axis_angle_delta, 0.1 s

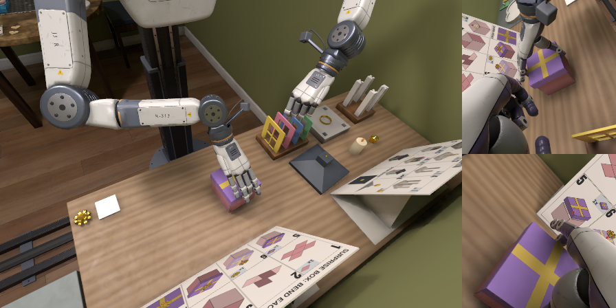R 508 -15 89, -6 -1 -100, 98 18 -6, 96, tips 15 0 124, 26 138 104, 4 122 123, -16 137 106, -34 114 95. L 471 206 220, 0 0 -100, -26 97 0, 15, tips 17 -25 106, 17 -68 108, 6 -44 74, -10 -40 66, -22 -39 60. Camera 796 -249 687, -48 36 -80, 50 86 8

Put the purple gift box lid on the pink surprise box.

right position: 0.0 -0.1 -0.2; thumb: 0.0 0.3 0.1; index: 0.0 0.0 0.0; middle: 0.0 -0.4 0.1; ring: 0.0 0.0 0.0; little: 0.0 0.1 -0.1
left gripper: 1.6; thumb: 0.0 0.0 0.0; index: 0.0 0.0 0.0; middle: 0.0 0.0 0.0; ring: 0.0 -0.1 0.0; little: 0.1 0.0 0.0
